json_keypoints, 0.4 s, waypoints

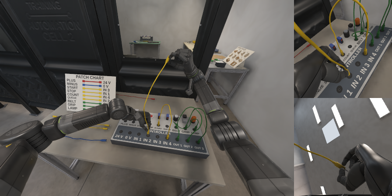R 568 -95 1264, 23 93 27, -66 -6 75, 2, tips 17 33 107, 19 56 109, 7 45 63, -10 43 56, -22 42 51. L 439 -5 917, -22 -26 -94, -77 64 0, 0, tips 15 -38 125, 16 -54 126, 6 -45 63, -10 -42 56, -22 -41 51. Base. Head 0 34. Camera 107 0 1384, 79 0 -61, 0 -100 0
{"right": {"points": [540.1, -206.6, 1231.4, 575.0, -94.0, 1256.0, 560.8, -95.2, 1272.2], "thumb": [17.4, 33.5, 107.4], "index": [18.6, 55.6, 108.6], "middle": [6.6, 44.5, 63.2], "ring": [-10.3, 43.2, 55.9], "little": [-22.1, 41.5, 50.9]}, "left": {"points": [465.1, 26.8, 1029.5, 431.4, 1.7, 916.6, 446.8, -11.1, 916.7], "thumb": [14.6, -37.6, 124.7], "index": [16.1, -53.9, 126.2], "middle": [6.2, -44.8, 63.0], "ring": [-10.0, -42.2, 56.0], "little": [-21.8, -41.2, 51.0]}, "base": [0.0, 0.0, 0.000], "head": [-0.001, 0.601]}

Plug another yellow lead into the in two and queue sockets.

{"right": {"points": [539.9, -206.4, 1231.5, 574.3, -93.8, 1256.7, 561.2, -94.9, 1271.7], "thumb": [19.1, 50.4, 96.5], "index": [21.8, 40.6, 98.9], "middle": [6.6, 44.4, 63.6], "ring": [-10.4, 43.5, 55.6], "little": [-21.7, 41.5, 50.8]}, "left": {"points": [462.1, 28.5, 1019.8, 430.7, 2.5, 906.5, 446.1, -10.2, 906.9], "thumb": [15.8, -52.1, 119.7], "index": [18.1, -39.7, 120.9], "middle": [6.2, -44.8, 62.8], "ring": [-10.5, -41.7, 56.6], "little": [-21.1, -40.4, 51.7]}, "base": [0.1, 0.0, 0.000], "head": [-0.003, 0.601]}
